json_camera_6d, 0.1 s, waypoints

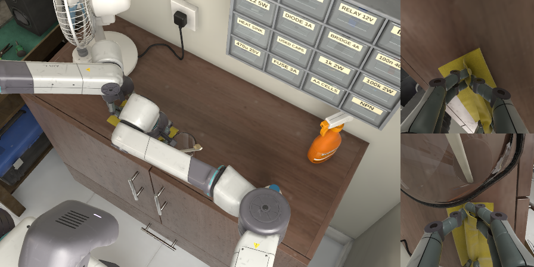R -107 12 1270, 16 27 95, -60 79 -12, 0, tips 0 -7 146, 12 4 147, -12 3 148. L -225 -68 1309, 4 52 86, 89 -40 20, 0, tips 0 8 146, 12 -4 148, -12 -5 147. Camera 1950, 1 -48 -88
{"right": {"position": [-0.107, 0.012, 1.270], "rotation": [0.784, 0.551, -0.286, -0.600, 0.791, -0.120], "gripper": 0.000, "thumb": [0.000, -0.007, 0.146], "index": [0.012, 0.004, 0.147], "middle": [-0.012, 0.003, 0.148]}, "left": {"position": [-0.225, -0.068, 1.309], "rotation": [-0.445, -0.757, 0.479, 0.895, -0.401, 0.198], "gripper": 0.000, "thumb": [0.000, 0.008, 0.146], "index": [0.012, -0.004, 0.148], "middle": [-0.012, -0.005, 0.147]}}

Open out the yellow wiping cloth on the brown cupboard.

{"right": {"position": [-0.106, 0.012, 1.270], "rotation": [0.783, 0.552, -0.286, -0.601, 0.790, -0.121], "gripper": 0.000, "thumb": [0.000, 0.004, 0.141], "index": [0.012, -0.004, 0.143], "middle": [-0.012, -0.007, 0.143]}, "left": {"position": [-0.225, -0.067, 1.309], "rotation": [-0.458, -0.751, 0.476, 0.888, -0.413, 0.202], "gripper": 0.000, "thumb": [0.000, -0.002, 0.142], "index": [0.012, 0.005, 0.145], "middle": [-0.012, 0.001, 0.144]}}
